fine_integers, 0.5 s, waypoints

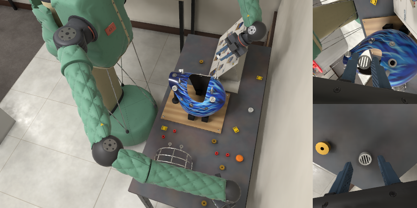R 938 -519 756, -1 0 -100, 55 84 0, 50. L 698 91 1023, -62 -26 -74, 77 -39 -50, 26. Base. Camera 881 -822 2044, -30 44 -85, 90 43 -10
93784,-51893,75632,-8985,-30049,7,4998,69849,9083,102333,-22682,-16314,10497,2598,0,0,0

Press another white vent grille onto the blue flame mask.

93781,-51905,75601,-9001,-30052,8,4998,74235,5491,97214,-16882,-20270,9342,47,2,1,2
